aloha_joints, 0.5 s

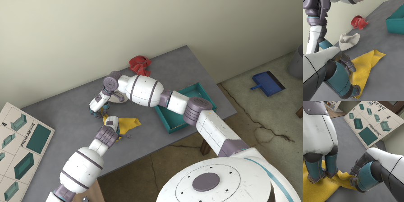R joints 90 14 -59 63 81 -70 -49, 846 81 784, 0 0 -100, 8 100 0, 0, tips 22 52 151, 31 70 154, 5 68 153. L joints 81 42 -68 113 35 -67 46, 708 63 777, 2 -1 -100, -93 37 -2, 43, tips 21 -27 153, 30 -90 154, 6 -89 154. Torso joints 401. Base. Camera 112 144 2007, 46 -24 -85, -51 -86 -4
[1.408, 0.738, -1.181, 1.969, 0.614, -1.168, 0.804, 0.36, 0.021, -0.027, 0.153, 0.030, -0.090, 0.154, 0.006, -0.089, 0.154, 1.576, 0.240, -1.026, 1.105, 1.417, -1.219, -0.860, 0.00, 0.022, 0.052, 0.151, 0.031, 0.070, 0.154, 0.005, 0.068, 0.153, 0.401, 0.000, 0.000, 0.000]

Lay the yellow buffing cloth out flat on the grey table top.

[1.399, 0.738, -1.198, 1.957, 0.597, -1.144, 0.814, 0.36, 0.022, -0.026, 0.153, 0.030, -0.090, 0.154, 0.006, -0.090, 0.155, 1.574, 0.239, -1.027, 1.102, 1.417, -1.218, -0.862, 0.00, 0.024, 0.069, 0.144, 0.029, 0.055, 0.148, 0.006, 0.063, 0.150, 0.402, 0.000, 0.000, 0.000]
